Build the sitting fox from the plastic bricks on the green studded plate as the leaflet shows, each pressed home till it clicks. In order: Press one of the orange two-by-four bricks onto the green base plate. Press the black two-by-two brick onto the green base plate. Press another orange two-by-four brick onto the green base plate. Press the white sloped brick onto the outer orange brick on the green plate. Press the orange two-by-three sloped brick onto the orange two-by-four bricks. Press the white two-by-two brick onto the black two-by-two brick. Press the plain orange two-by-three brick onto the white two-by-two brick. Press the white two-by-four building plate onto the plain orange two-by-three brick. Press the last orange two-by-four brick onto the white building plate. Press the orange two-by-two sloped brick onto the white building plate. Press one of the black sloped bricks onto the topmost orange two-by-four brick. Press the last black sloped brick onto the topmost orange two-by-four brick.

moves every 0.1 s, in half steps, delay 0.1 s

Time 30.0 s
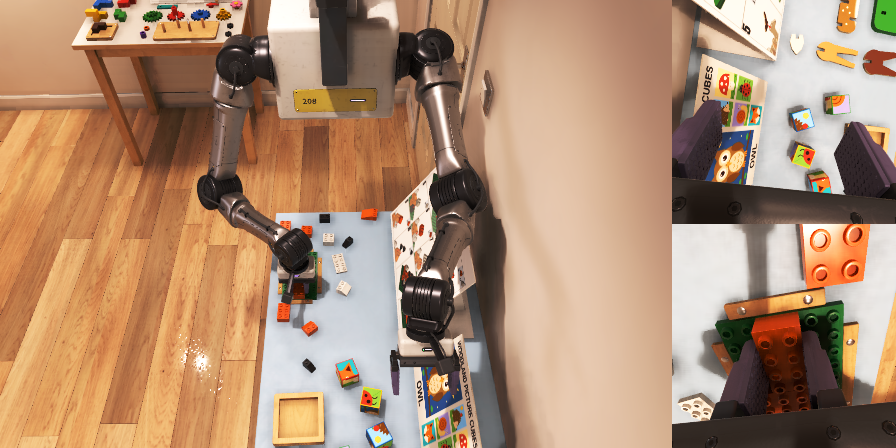C551 R466819451500600499400500499030e409783510 L534749348500583444400500500094e560727450

R500500500
hold
hold
hold
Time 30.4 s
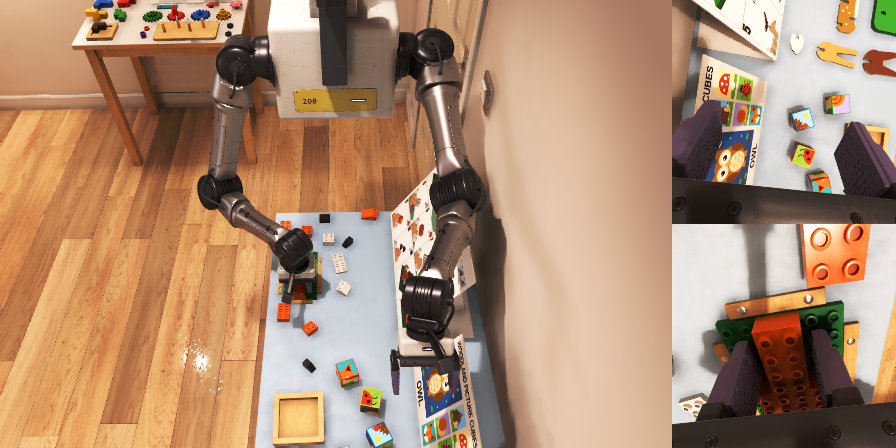C551 R466819451500600499400500499044e409783510 L534748348500583444400500500094e560727450

hold
R500486500
R502472500
R504470498500496500500
R510478500500490502500
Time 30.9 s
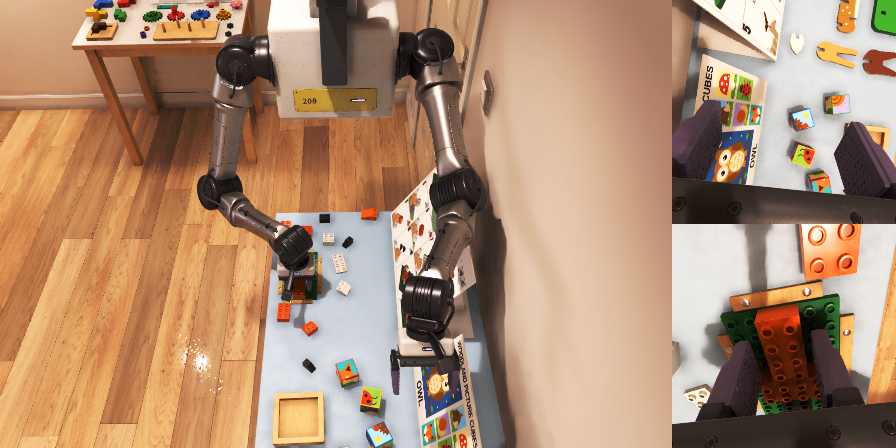C551 R466815451500600499400500498044e409782508 L534749348500583444400500500094e560727450

R530488500500470500500
R554496502500448500500
R578500502500424500500
R592500502500410500500
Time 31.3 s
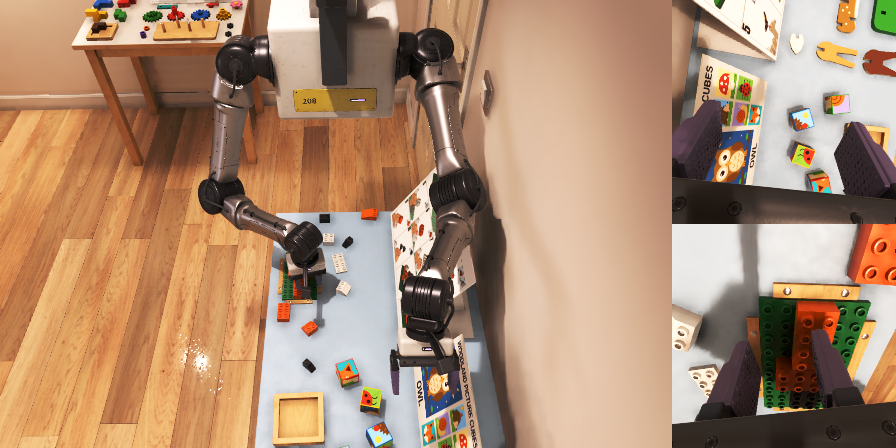C551 R474813451500600499405500470044e411781504 L534749349500583444400500500094e560727450

R592502498500408500500
R586506496500414500500
R564508498500436500500
R538508500500460500500
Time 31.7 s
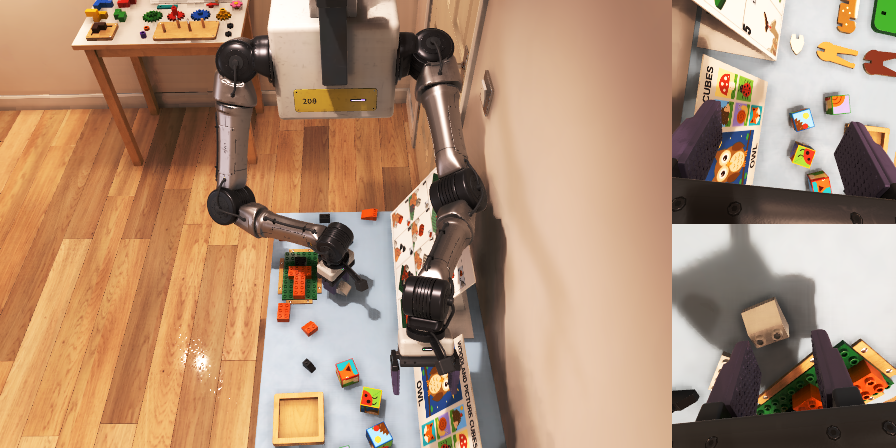C551 R494814450500600499446499416044e423776489 L534748348500583444400500500094e560727450

R516506502502480498500
hold
R500500500500500500500
hold
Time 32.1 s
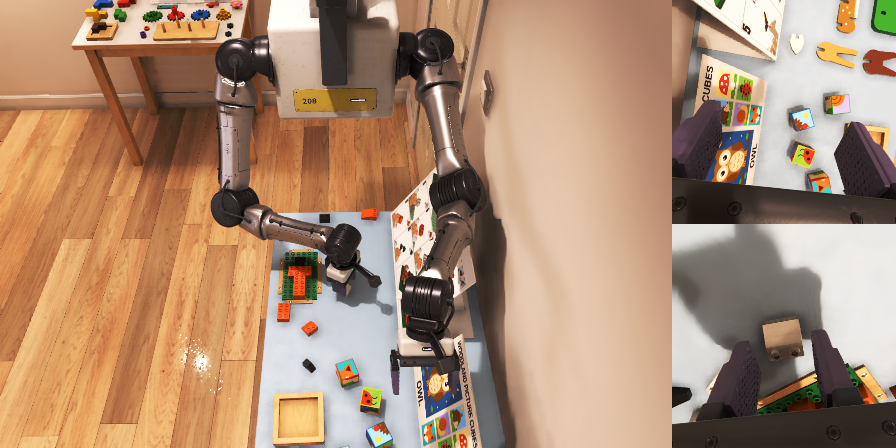C551 R496815451500600500454500411044e424775488 L534749348500583444400500500094e560727450

hold
R498508502500498500500
R496518502
R498526502500498500500
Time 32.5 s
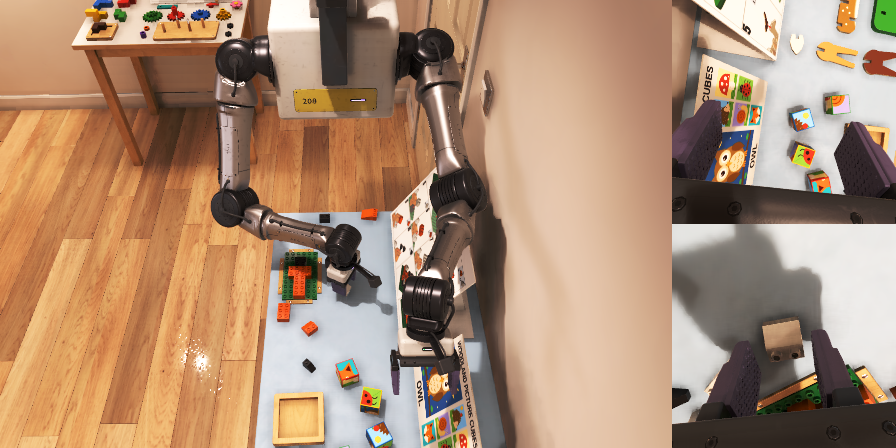C551 R496816451500600500454500411044e424775488 L534748348500583444400500500094e560727450

R500526502
R500518500
R500510500
hold
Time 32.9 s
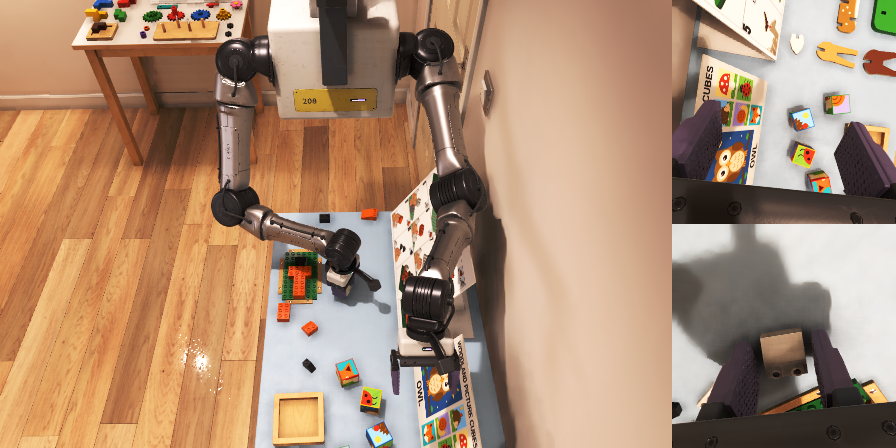C551 R496821451500600500455500411044e424776489 L534749348500583444400500500094e560727450

hold
R500500500500500500460
R500500500500500500460
R500500500500500500460
R500500500500500500460
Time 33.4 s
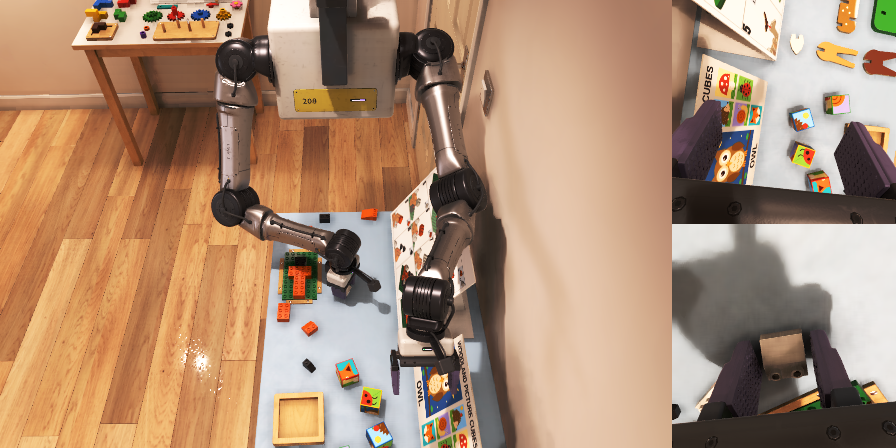C551 R496821451500600500455500411034e424776489 L534749348500583444400500500094e560727450

R500500500500500500466
hold
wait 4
R488486498500510500500
R474470496500526500500
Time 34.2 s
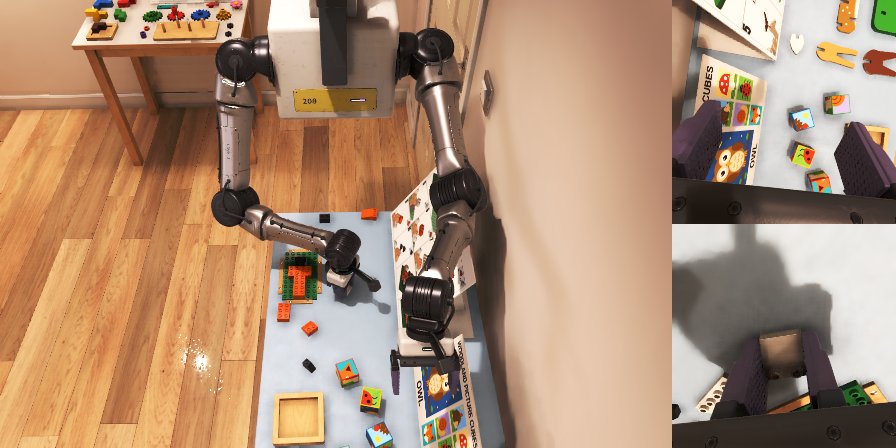C551 R496821451500600500454500411030e423776490 L534749348500583444400500500094e560727450

R452458494500548500500
R434456492500566500500
R422470490500578500500
R418488488500584500500
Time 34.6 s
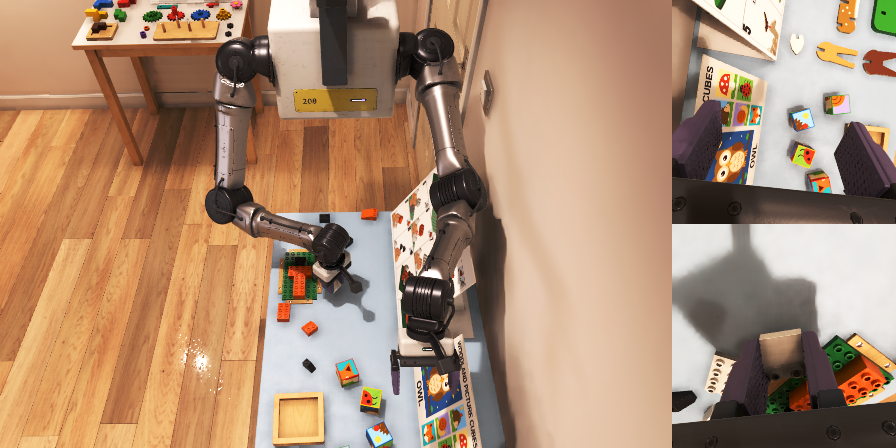C551 R487813450500600499429500430030e418777493 L534749348500583444400500500094e560727450

R422500488500582500500
R428504490500576500500
R448506494500556502500
R468506498500534502500
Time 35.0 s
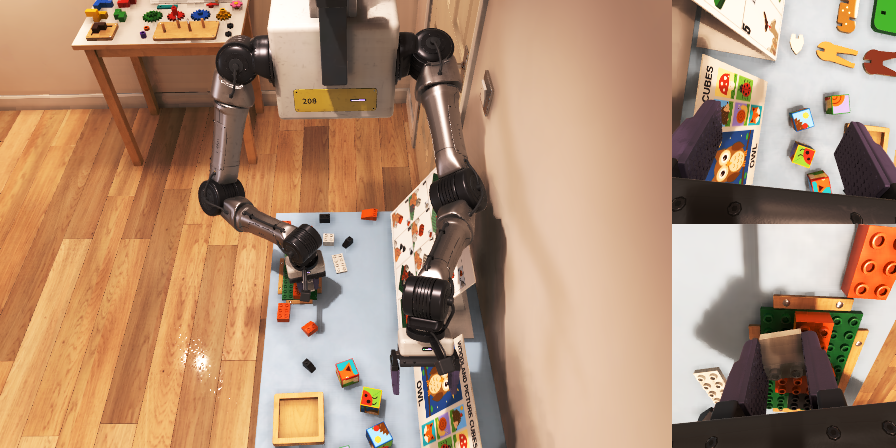C551 R469812447500600499401500488030e411781504 L534749349500583444400500500094e560727450

R486504498500516500500
hold
hold
R500500500
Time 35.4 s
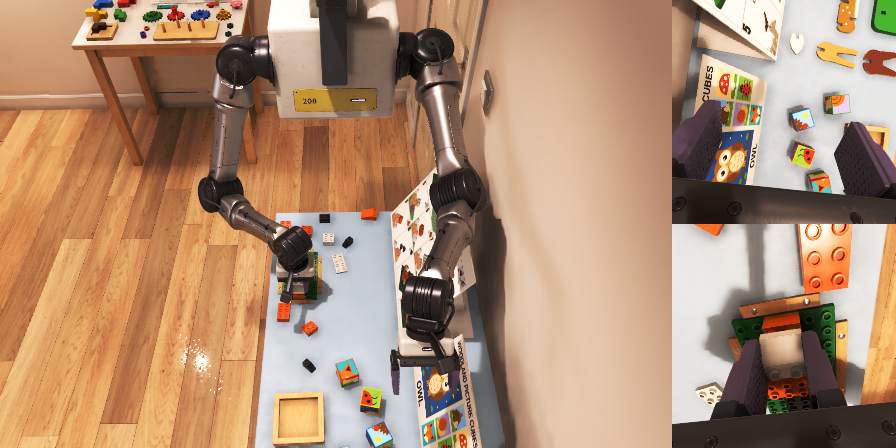C551 R466812447500600499400500499030e411782506 L534749348500583444400500500094e560727450

hold
R500504500
R500508502
R500508502
R500506500
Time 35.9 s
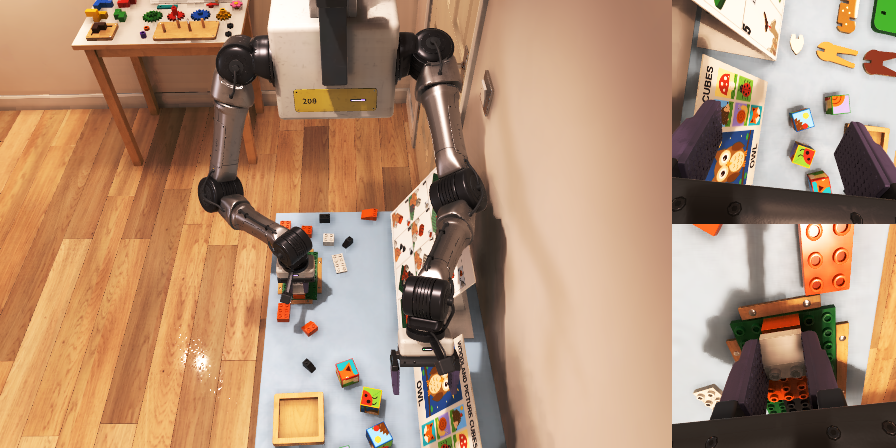C551 R466814447500600499400500499030e410782506 L534749348500583444400500500094e560727450

hold
hold
R500510502
R500516504
R500516506
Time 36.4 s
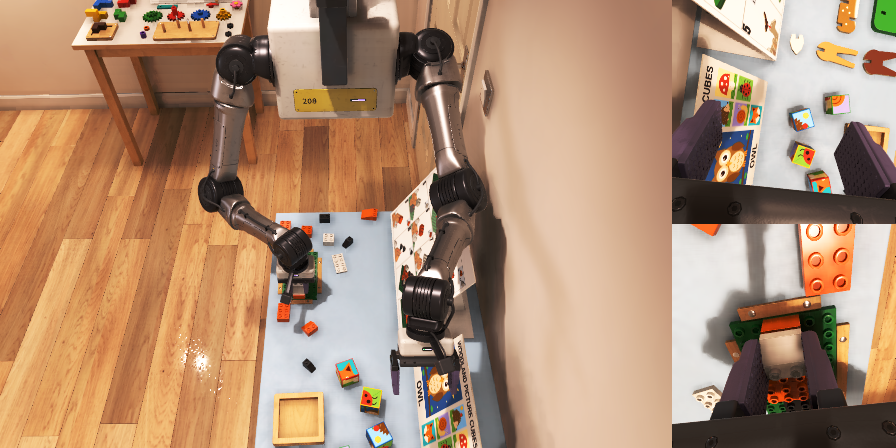C551 R466814447500600499400500499030e410782507 L534748348500583444400500500094e560726450

hold
hold
R500506502
R500502500500500500515
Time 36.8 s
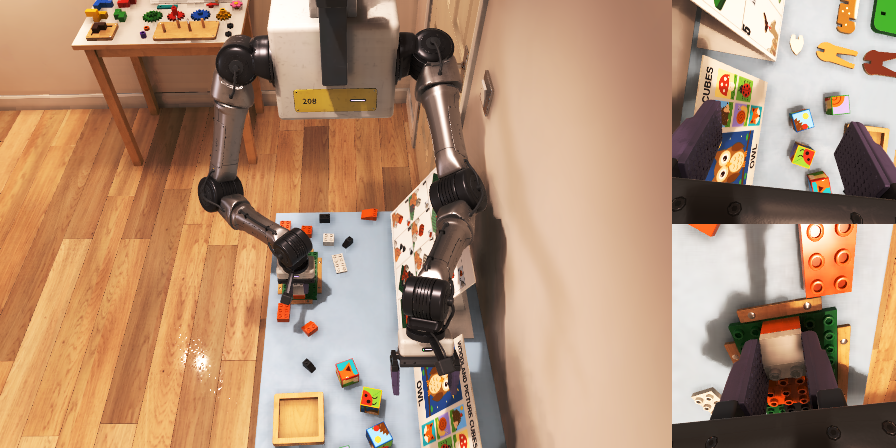C551 R466815447500600499400500499030e410782507 L534749348500583444400500500094e560727450

R500502500500500500514
hold
R500500500
hold
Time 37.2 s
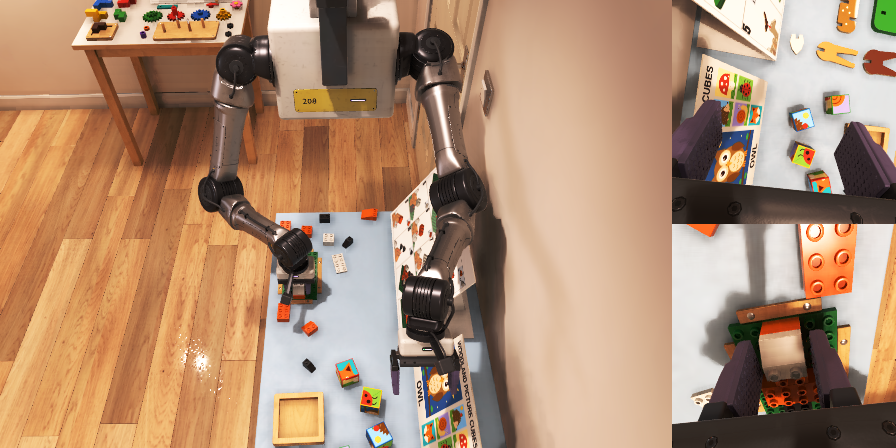C551 R466815447500600499400500499044e410782506 L534749348500583444400500500094e560727450

hold
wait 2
R500486500
R500468504502498500500
R510454514502490500500e496494486
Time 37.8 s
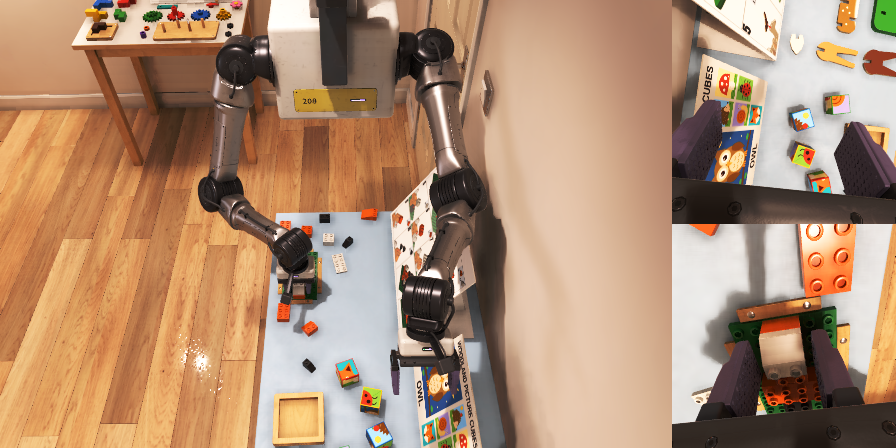C551 R466813447500600499400500499044e410782506 L534749349500583444400500500094e560727450

R524450530500480502500e486486476
R546464558498464502500e472476462
R564484584500450500500e470466450
R572498602502440500500e486468448
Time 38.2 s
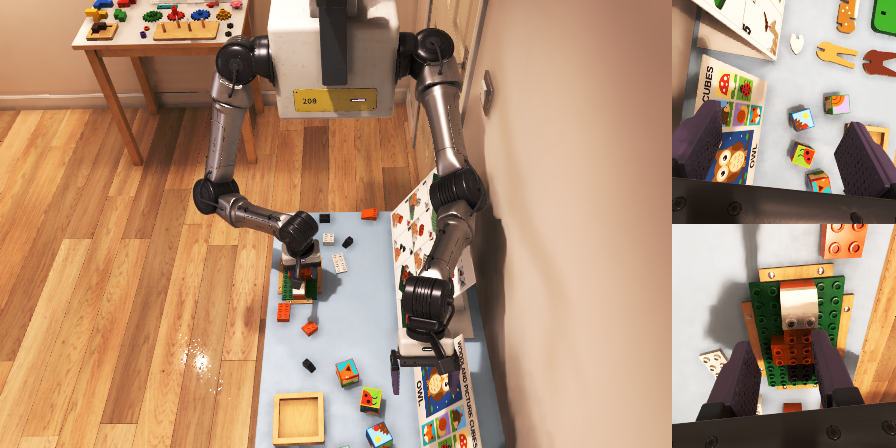C551 R473804457499600499402499478044e406777498 L534749348500583444400500500094e560727450

R576502610502436500500e510474448
R582502616502434500500e536490462
R582500618502434498500e556494462
R584498616502434498500e572492458
